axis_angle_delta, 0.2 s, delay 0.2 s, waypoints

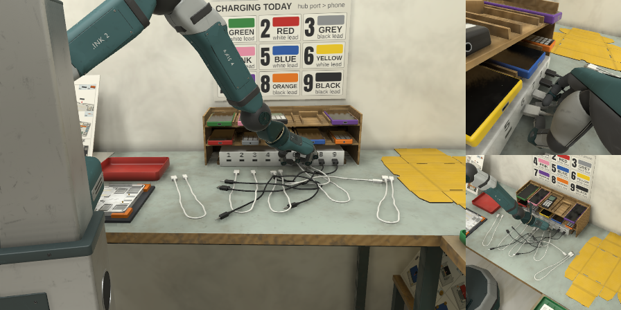R 346 -591 834, 53 -12 -84, -22 -98 0, 11, tips 17 29 107, 18 65 108, 6 45 65. Base. Camera -654 -263 1178, 95 -14 -29, -15 -99 -3

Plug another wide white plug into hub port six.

position: 0.0 0.0 0.0; rotation: 0.05 -0.66 0.75 0.1; gripper: 0.4; thumb: 0.0 0.0 0.0; index: 0.0 -1.0 0.0; middle: 0.0 -0.1 0.9
base: 0.0 0.0 0.0
